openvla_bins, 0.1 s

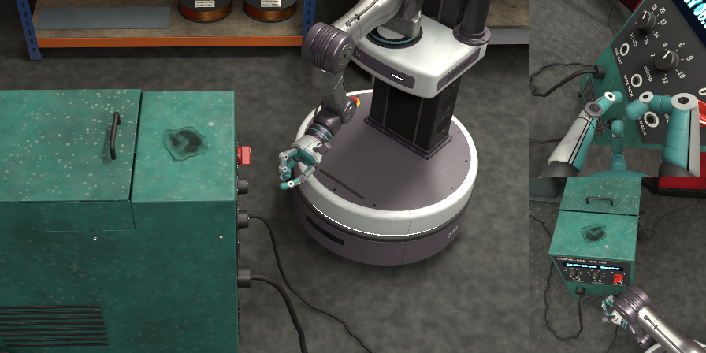R 43 18 1876, -56 78 -27, -83 -52 21, 8, tips 0 0 123, 14 8 91, -14 8 91. Camera 1888, 1 -69 -73

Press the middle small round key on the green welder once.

128 131 127 118 132 126 18 128 128 128 128 128 128 128 128 128
